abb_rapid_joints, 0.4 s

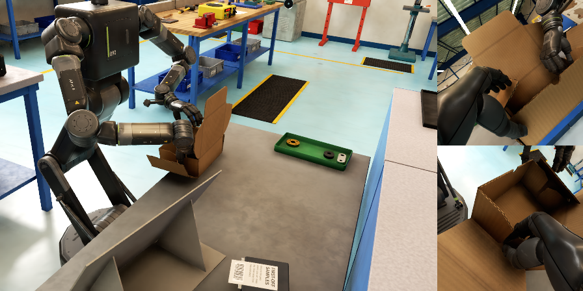R joints 38 29 -52 81 80 -76 -71, 410 -104 17, 0 -2 -100, -24 97 -2, 0, tips 19 45 121, 20 58 125, 4 54 123, -12 54 122, -28 56 109. L joints 24 52 -89 125 -62 -57 102, 330 93 88, 62 -26 -74, -68 29 -67, 80, tips 16 1 124, 21 -93 125, 4 -94 125, -13 -95 121, -27 -95 107. Torso joints 377. Base. Camera 983 -1222 776, -33 83 -46, 91 40 8
T_ROB_R: MoveAbsJ [38.1,29.0,-51.6,81.2,79.7,-75.8,-71.2], vmax, fine, tool0;
T_ROB_R: g_MoveTo 0.0;
T_ROB_R: Set_thumb [19.0,44.9,120.9];
T_ROB_R: Set_index [20.3,57.5,124.5];
T_ROB_R: Set_middle [4.4,54.1,123.1];
T_ROB_R: Set_ring [-12.2,53.5,121.7];
T_ROB_R: Set_little [-28.1,55.5,109.2];
T_ROB_L: MoveAbsJ [23.7,52.4,-88.9,124.9,-61.5,-57.5,101.8], vmax, fine, tool0;
T_ROB_L: g_MoveTo 79.8;
T_ROB_L: Set_thumb [15.6,1.3,124.4];
T_ROB_L: Set_index [21.4,-93.0,125.2];
T_ROB_L: Set_middle [4.2,-94.1,125.4];
T_ROB_L: Set_ring [-12.6,-95.0,121.5];
T_ROB_L: Set_little [-27.3,-95.5,106.7];
Set_torso [376.8];
Set_base [0.0,0.0,0.0];

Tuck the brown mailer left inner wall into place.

T_ROB_R: MoveAbsJ [37.5,28.5,-52.2,79.8,78.9,-75.0,-71.9], vmax, fine, tool0;
T_ROB_R: Set_thumb [19.0,63.9,111.5];
T_ROB_R: Set_index [19.9,43.2,119.2];
T_ROB_R: Set_middle [4.6,50.6,121.6];
T_ROB_R: Set_ring [-12.2,53.9,121.8];
T_ROB_R: Set_little [-27.9,55.9,109.2];
T_ROB_L: MoveAbsJ [27.1,53.2,-88.8,126.6,-52.0,-54.2,96.6], vmax, fine, tool0;
T_ROB_L: g_MoveTo 78.5;
T_ROB_L: Set_thumb [15.3,0.4,124.5];
T_ROB_L: Set_index [22.1,-92.8,125.4];
T_ROB_L: Set_middle [4.1,-93.5,125.4];
T_ROB_L: Set_ring [-12.6,-94.8,121.5];
T_ROB_L: Set_little [-27.3,-95.7,107.2];
Set_base [0.1,0.1,0.0];
